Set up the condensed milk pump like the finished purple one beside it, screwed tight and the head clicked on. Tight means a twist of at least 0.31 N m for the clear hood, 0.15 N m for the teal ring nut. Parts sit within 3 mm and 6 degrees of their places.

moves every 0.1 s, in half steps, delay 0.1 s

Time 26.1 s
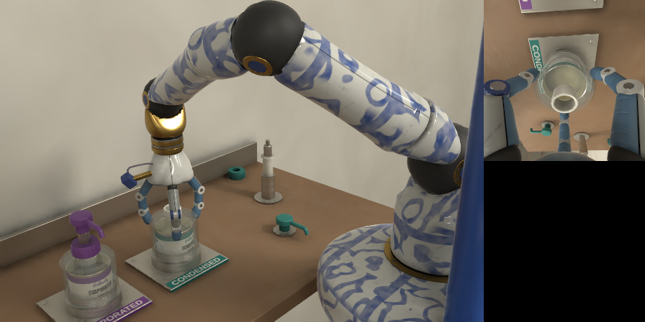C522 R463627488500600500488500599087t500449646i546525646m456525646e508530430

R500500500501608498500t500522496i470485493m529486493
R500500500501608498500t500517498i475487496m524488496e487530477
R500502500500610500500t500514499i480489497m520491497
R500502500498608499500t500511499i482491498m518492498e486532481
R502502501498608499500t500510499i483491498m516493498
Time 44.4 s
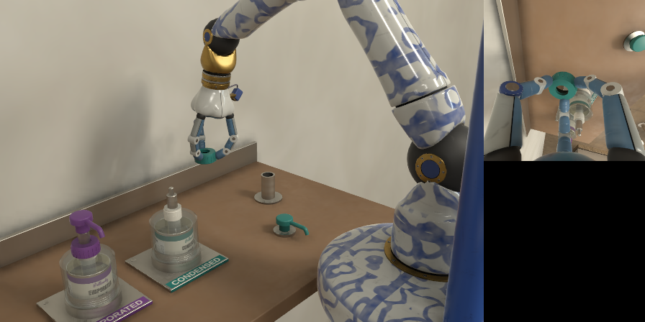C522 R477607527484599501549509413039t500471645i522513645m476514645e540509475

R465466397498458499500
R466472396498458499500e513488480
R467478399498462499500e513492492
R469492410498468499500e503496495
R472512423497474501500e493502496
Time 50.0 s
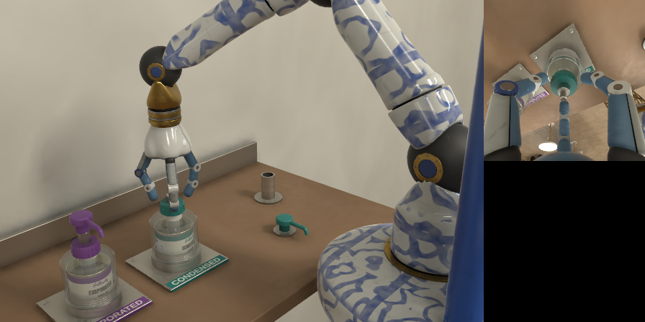C522 R463615488500600500596500471059t500462647i532519647m467519647e534514479

Rt500509500i491495500m508495500
R500504500t500505499i494496498m506497498
Rt500501500i499499500m501500500
Rt500503500i497498500m501500500
Rt500508498i491495497m510494497
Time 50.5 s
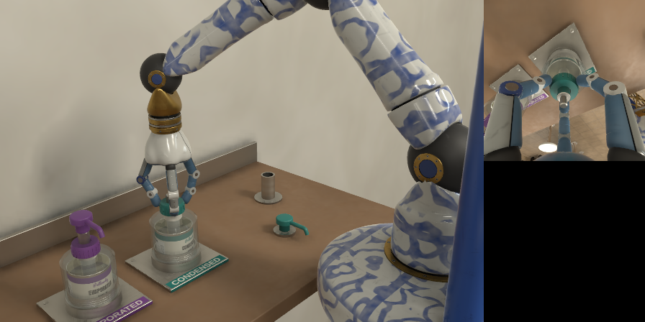C522 R462617488500600500596500471046t500468646i526515646m473516646e533515480

Rt500519493i477487489m524486489
Rt500527487i467481479m534480479
Rt500527487i467481479m534480479
hold
Ri468482480m533481480
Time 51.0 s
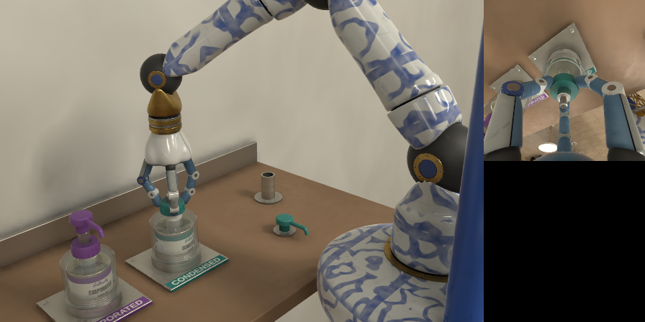C522 R462618488500600500596500471040t500472645i524513645m475515646e533515480

R502496501
hold
hold
R500498500
hold
hold
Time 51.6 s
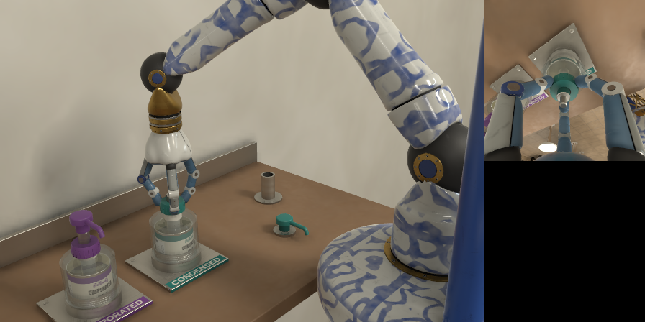C522 R463617488500600500596500471040t500472645i523513645m475515646e533515479

R500500500500518500500
R500502500500544500500
R500502500500572500500
R501500498500596500500
R500500500500608500500
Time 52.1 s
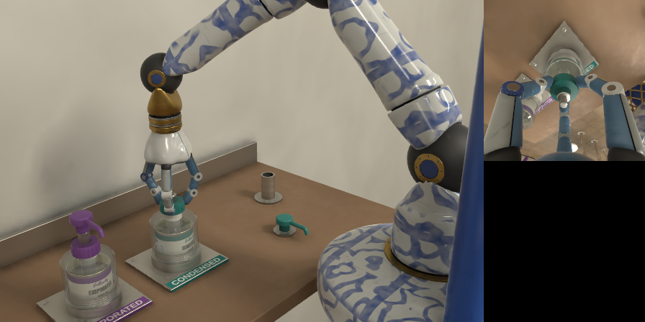C522 R463617488500600500583500444040t500472645i523513645m475515646e533514477

R500500500500612500500
R500500500500612500500
R500500500500612500500
R500498500500612500500
R499498502500612500500
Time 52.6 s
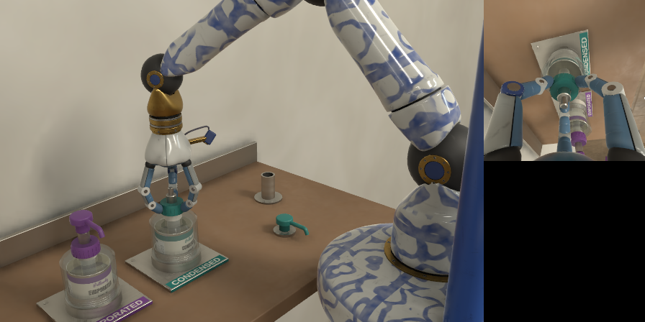C522 R463618488500600500496500400040t500472645i524513645m475515646e530513471

R499498502500612500500
R499498502500614500500
R499498502500614500500e487498470
R499498502500612500500
R499498502500612500500
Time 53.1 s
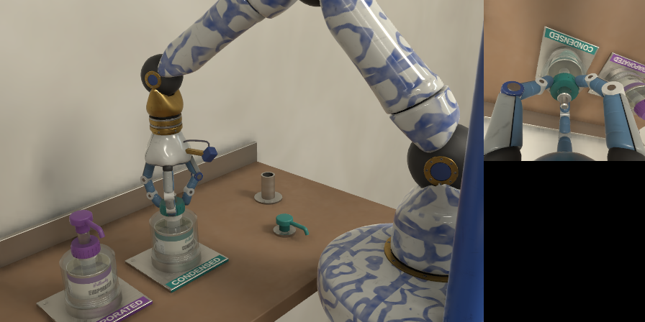C522 R463618488500600500412500453040t500472645i524513646m476515646e528512464

R501498503498612499500
R501498503498612499500
R501498503500612500500
R501498503500612500500m531480480
R502498501500612500500
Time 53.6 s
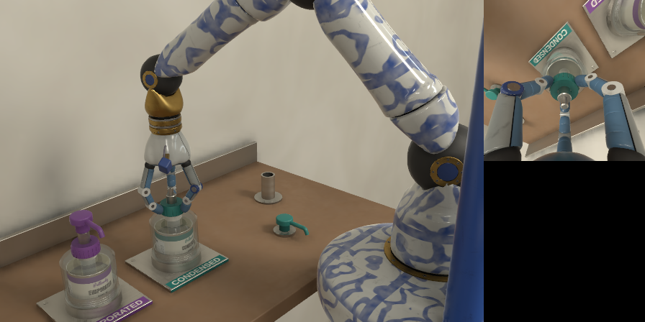C522 R462618488500600500414500551040t500472645i524513646m476515646e525512458

R502498501501612498500
R502498501501612498500
R502498501500612500500e487508470
R502500501500612500500
R502500501498612499500
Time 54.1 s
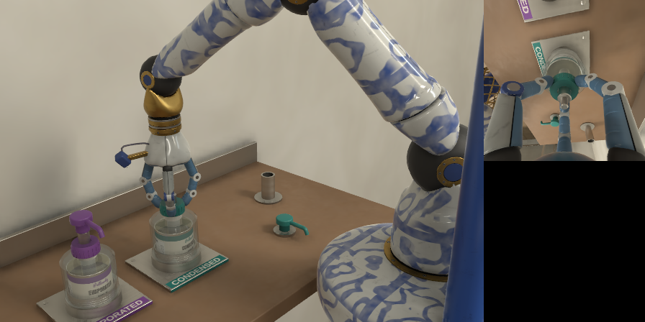C522 R462618488500600500500500600040t500472645i524513646m476515646e522513451

R502500501498612499500
R502500501500612500500
R503500499501612498500
R503500499501612498500
R501500498500612500500
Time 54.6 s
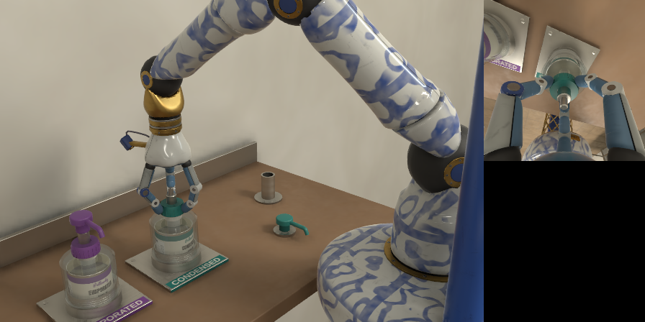C522 R462618488500600500586500552040t500472645i524513646m475515646e519516444

R501500498500612500500
R500500500498612499500e481520468
R500500500498596499500
R501500498500574500500t500523489i470485482m529481482
R501500498500544500500t500511496i485492494m514491494
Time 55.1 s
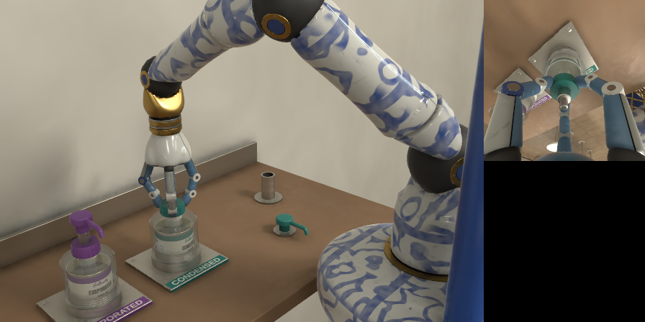C522 R463618488500600500590500457040t500472645i524513646m476515646e515520436

R500500500500518500500t500499500i500500501m500500501
Ri501500500m499501500
Rt500499500i501501500m499501500
Rt500499499i501501499m499501499
R500500500t500497500i502502500m498501500
Rt500497500m497501500
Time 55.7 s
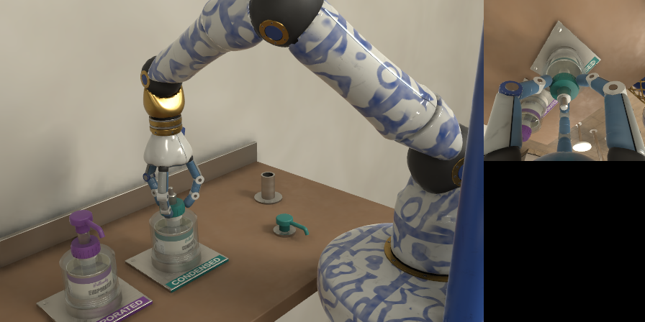C522 R463618488500600500580500440046t500469645i527515646m473516646e514521435

Rt500498500i502501500m498501500
Rt500499500i503501500m498501500
Rt500498500i503502500m498501500
R500500500500482500500t500497501i503502501m497501501
R500500500500456500500t500497501
R500498500500428500500
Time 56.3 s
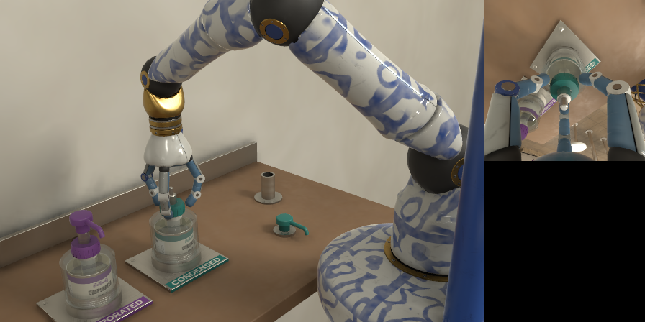C522 R463618488500600500585500447055t500465646i531517646m469518646e514521435

R500498500500406500500i501501500
R500498500500394500500
R502500501502390501500
R502500501501390503500
R500498500499390502500
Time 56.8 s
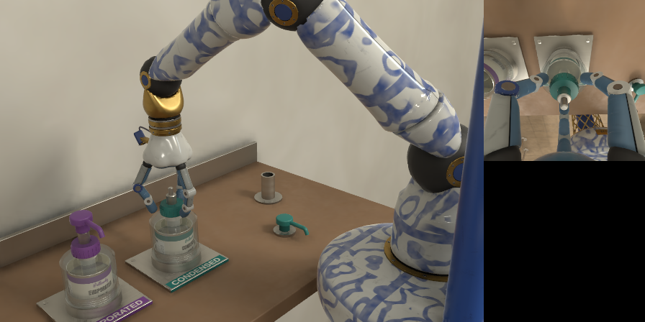C522 R463618488500600500594500534057t500464646i532518647m468518647e517517442

R500498500500388500500
R500498500500388500500
R500498500500390500500
R500500500500390500500
R500500500500390500500
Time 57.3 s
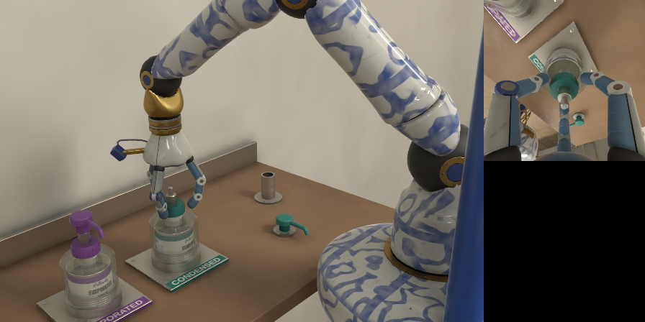C522 R463618488500600500520500598057t500464646i532518647m468518647e521514449

R502500501499390502500
R502498501499390502500e510496521
R500498500500390500500
R500500500500390500500
R500500500500390500500
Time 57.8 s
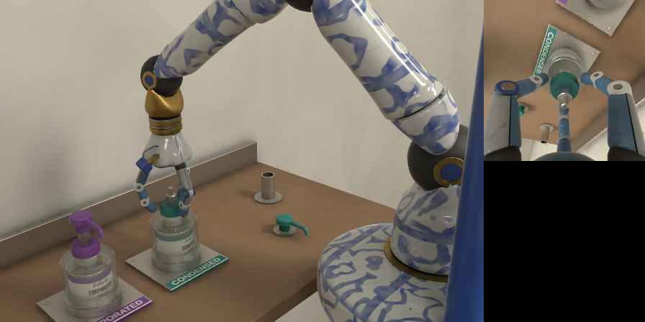C522 R463618488500600500428500569057t500464646i532518647m468518647e524513455

R502500501500388500500
R500498500500388500500
R500500500500390500500
R500500500500390500500
R500500500500390500500
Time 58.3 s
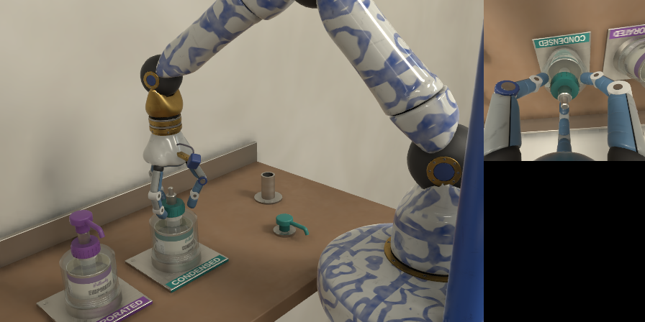C522 R463618488500600500403500474057t500464646i532518647m468518647e527512462

R502498501500390500500
R502500501500390500500
R502500501500390500500
R500500500500390500500
R500498500500390500500
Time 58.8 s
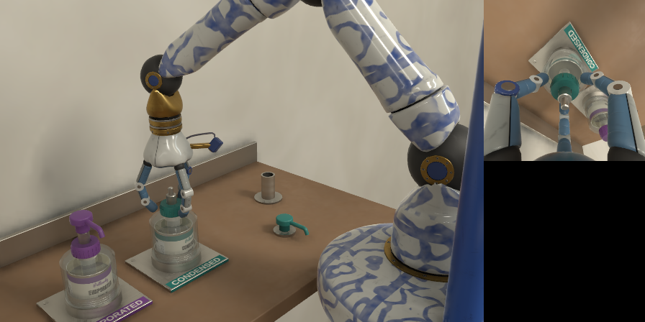C522 R463618488500600500471500404057t500464646i532518647m468518647e529513469

R500498500499388502500
R500500500499388502500e508504520
R500500500500390500500
R500500500502390501500
R502500501500406500500
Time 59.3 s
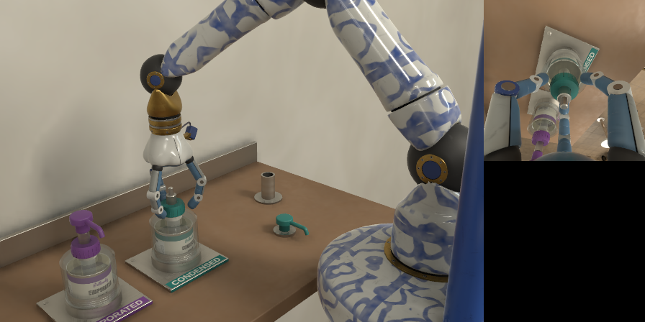C522 R462618488500600500567500425057t500464646i532518647m468518647e531514475

R502500501500428500500t500501500i499499500m502499500
R500500500500450500500t500505500i496497500m505497500
R500500500500468500500
R500500500500482500500t500504500i495498500m505497500
Rt500504500i495498500m502499500
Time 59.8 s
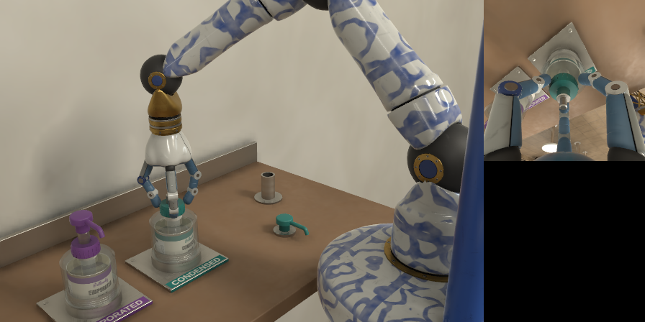C522 R463618488500600500595500469049t500468646i529516647m472516647e533515479

Rt500504500i495498500m501500499
Rt500507498i491495497m511494496
Rt500517493i479488489m525486488
Rt500527487i468481480m536480479
Ri469482480m535480478
R500498500500518500500i469482480
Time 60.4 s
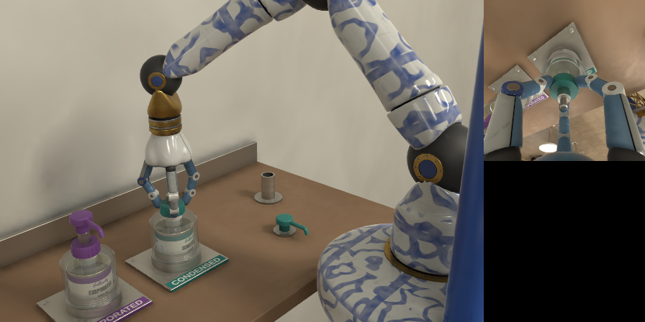C522 R463618488500600500596500470041t500471646i524514646m474515646e533515480

R502498501500542500500i469483481m533481480
R502498501500570500500
R502498501500594500500m532480480
R500498500500606500500
R500498500500610500500
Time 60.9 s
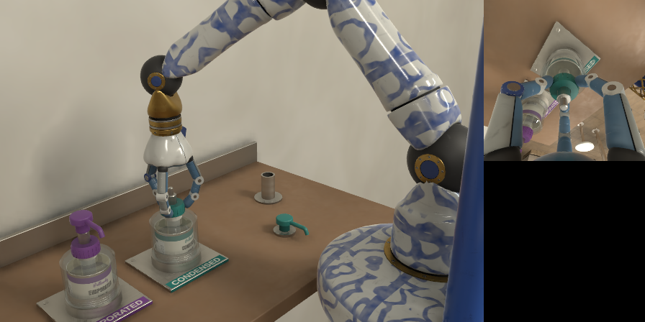C522 R463618488500600500571500430041t500472646i524513646m475515646e532514477

R499498502500610500500
R499498502500610500500
R499498502500610500500
R499498502500610500500i468483480m532479479
R501498503500610500500
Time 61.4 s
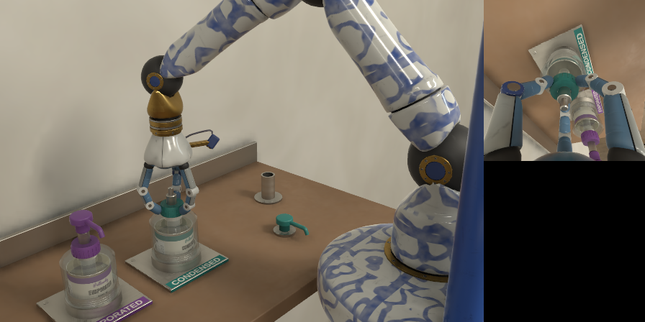C522 R463618488500600500479500402041t500472645i525514646m475515646e530513470

R501498503500608500500
R499498502500608500500
R499498502500610500500t500525488i467484480m532478479
R499498502498610499500e487500470
R501498503498610499500
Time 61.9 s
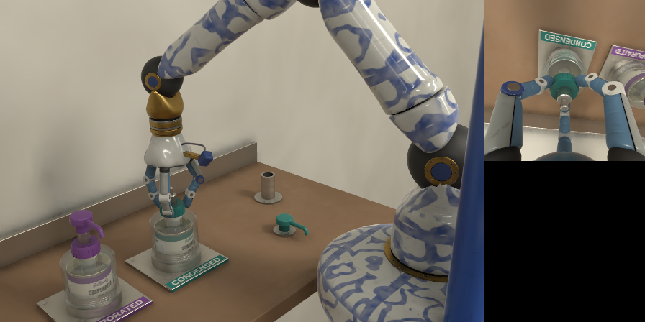C522 R463619488500600500406500466041t500472645i525513646m476515646e527512464

R501498503501608498500
R502498501501610498500
R502498501500610500500
R502498501500608500500
R502498501500610500500
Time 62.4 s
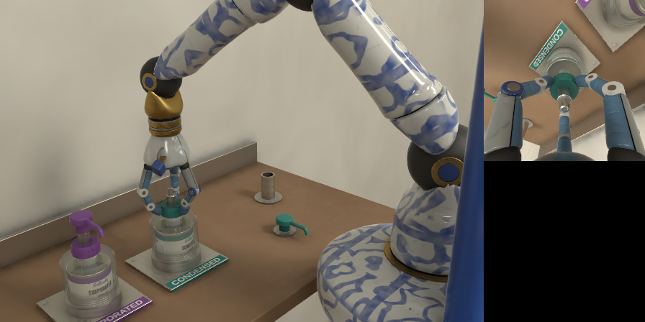C522 R462619488500600500421500561041t500472646i524514646m475515646e524513457

R502498501500610500500
R502498501500608500500
R502498501498608499500
R502500501498610499500
R502500501500610500500i466485480m531478479
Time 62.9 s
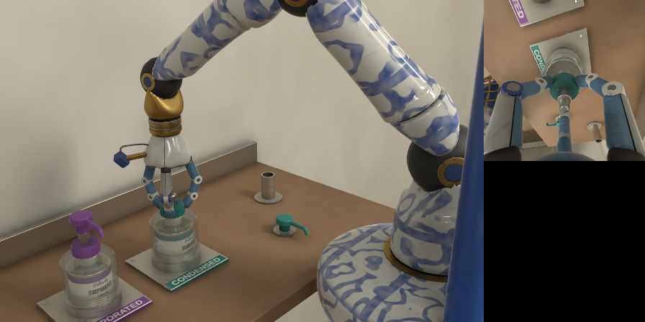C522 R462619488500600500509500600041t500472646i524514646m475515646e521514451

R503498499501610498500e486510467
R501500498500610500500
R501500498500610500500
R503500499498610499500
R501500498498608499500
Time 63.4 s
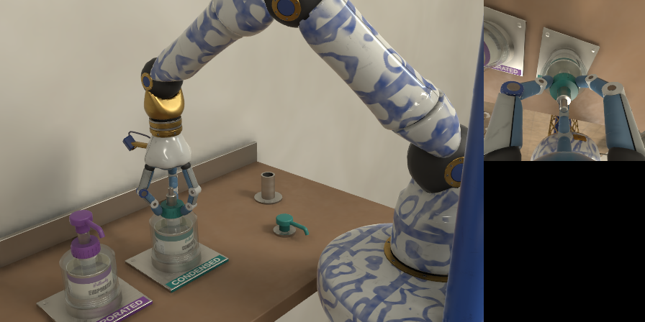C522 R463619488500600500589500545041t500472646i524514646m475514646e518516443

R501500498500608500500
R501500498501596498500
R500500500499580497500
R500500500500558500500
R498500499500540500500
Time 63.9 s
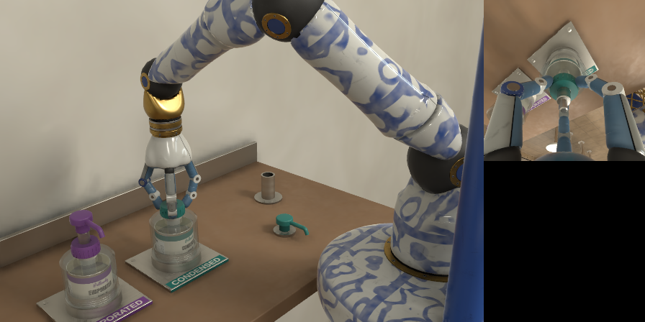C522 R463619488500600500591500458040t500472645i523514646m474514646e515520437

R498500499500522500500
Re496506492
hold
hold
R500500500500514500500
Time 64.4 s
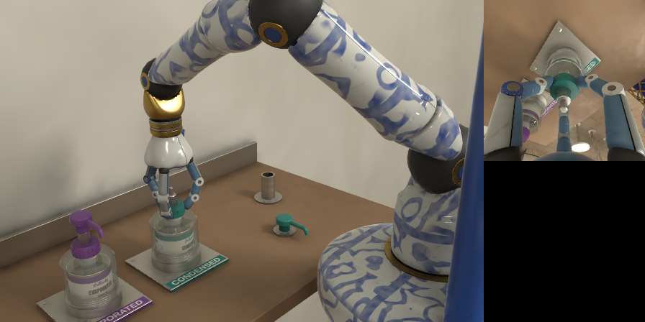C522 R463619488500600500581500441040t500472645i523514646m474514646e514522435

R500500500500530500500e489514483
R500502500498538499500t500526487i468483480m533479479e477534463
R500500500500536500500e466556446
R498500499500522500500e476546457
hold
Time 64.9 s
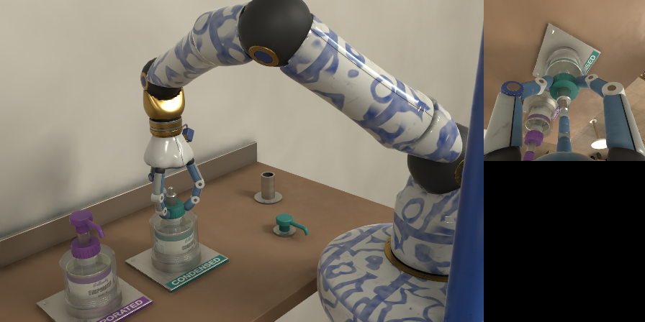C522 R463619488500600500564500423040t500472645i523514645m474514646e509528428

hold
R502502501498516499500e473556465
R502502501500528500500t500520492i474487487m526483486e450616438
R498500499503520499500t500507498i491495497m510494497e462598453
Rt500499500i501500500m501500500
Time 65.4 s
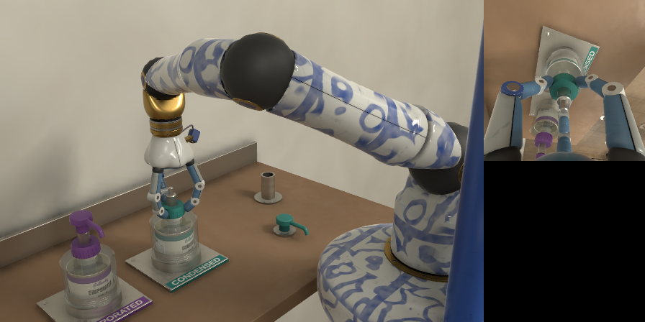C522 R463619488500600500553500415041t500472645i523514645m474514646e503542419

Rt500499500m499500500
Rt500499500i501501500m499500500
R500502500t500498500i501501500m498500500
Rt500497500i502502500m497501500
hold
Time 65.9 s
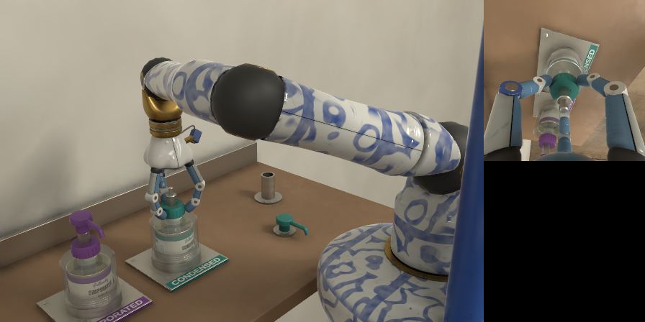C522 R463619488500600500550500413047t500469646i527516646m472516647e501547417

Rt500499500
Rt500499500i502501500m499501500
R500498500500498500500t500497500i503502500m498502499
R500498500499482502500m498502500
R500500500499464502500i503501500
R502500501500454500500e502492504
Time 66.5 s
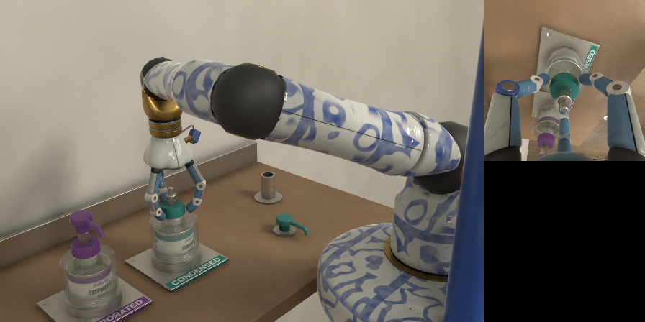C522 R462619488500600500555500416055t500465646i530518646m469518646e502546417

R500500500500452500500t500502500i498498500m502499500
R500500500500452500500t500507501i493496501m504497500
R500498500500456500500t500509501i492495501
R500498500500472500500t500504500i496498500m504497500
R500500500500492500500t500501500i496498500m504498500
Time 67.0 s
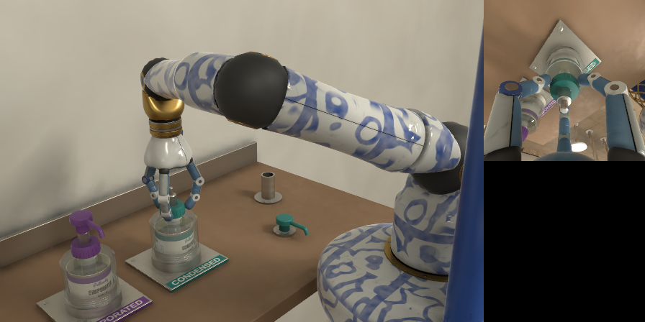C522 R463619488500600500584500446047t500469647i527515647m471516647e502543418

R500500500500514500500i499499499m504498500
R500500500500530500500t500512496i486491494m512493495e497514493
R500500500500538500500t500522491i474485486m524486488
R500500500500540500500t500527487i467482480m530482482
R500500500500538500500t500525489i469483483m527483485
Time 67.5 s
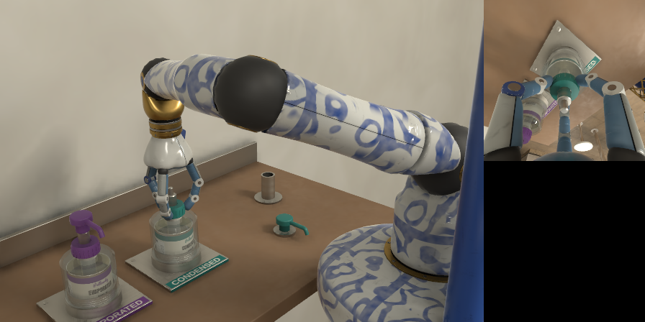C522 R462619488500600500576500435041t500472646i525514646m475515646e502545418

R500498500500536500500t500523490i470484484m526483486
R500498500500522500500i471485485m525483486
Rt500522491i472485485m524484486
Rt500521491i473485486m523484487
Ri473486486
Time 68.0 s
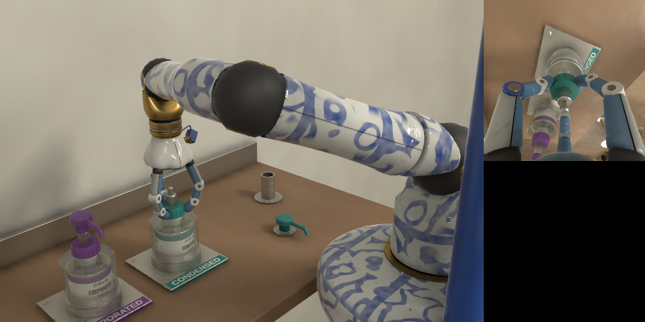C522 R462619488500600500559500419040t500473646i525514646m476515646e502546417

R501498498500502500500t500520492i474486487m522484488
R501498498500512500500
R500498500500522500500e492520494
R504500505498528499500e473586487
R502500501500522500500t500511496i485493494m512491495e466628487
R499500497t500501500i499499500m502499500e481594489
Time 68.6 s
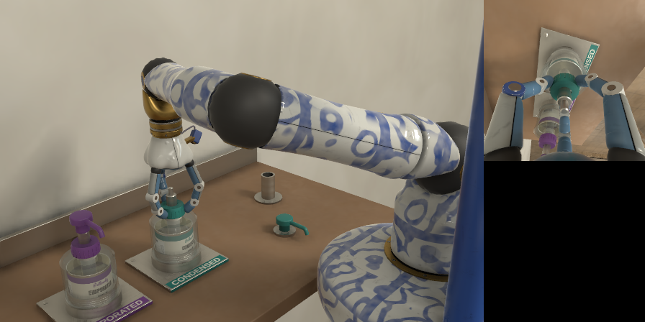C522 R463619488500600500548500412040t500473646i524514646m475515646e499554416

Rt500499500i501501500m499500500
Rt500499500m498500500
Rt500499500i501502500m498500500
Rt500498500i501502500m498501500
Rt500495500i504503500m496502500
Rt500494500
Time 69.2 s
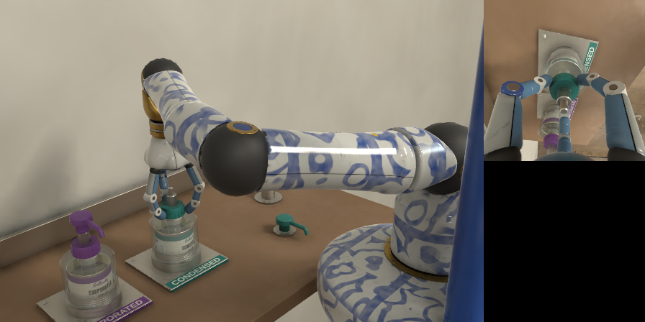C522 R463619488500600500544500410046t500469647i527515647m473516646e497565414

Rt500497500
hold
R502498501500488500500t500499500i502501500m498501500
R501498503500466500500i501501500
R499500502500444500500e501492503
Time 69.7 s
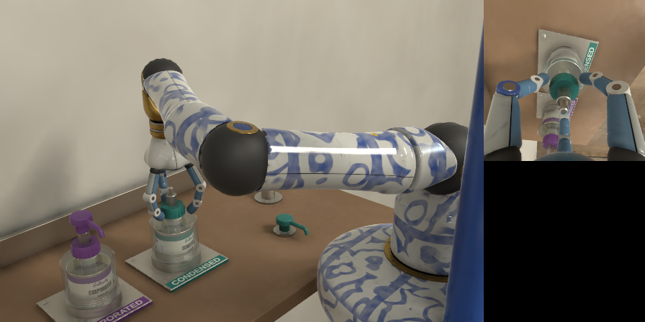C522 R463619488500600500547500412055t500464647i531518647m470518646e497565415

R500500500500434500500
R501498498500430500500e502496497
R500498500500430500500
R500500500500432500500
R502500501501438503500e502490501
